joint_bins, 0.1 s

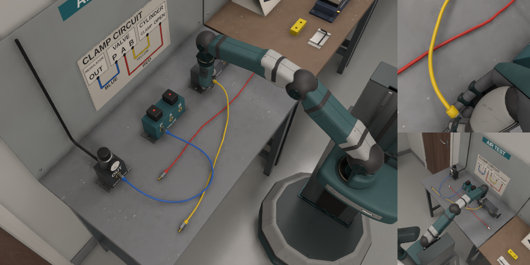R joints 87 50 47 82 -94, 60 -632 57, -60 -9 -80, 79 10 -60, 10, tips 15 35 124, 22 60 126, 4 60 125. Torso joints 482. Base. Camera 881 -72 1238, -42 -33 -85, -60 80 -1

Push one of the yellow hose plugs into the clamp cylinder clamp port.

128 128 129 128 128 0 128 127 128 128 130 129 128 128 128 128 128 128 128
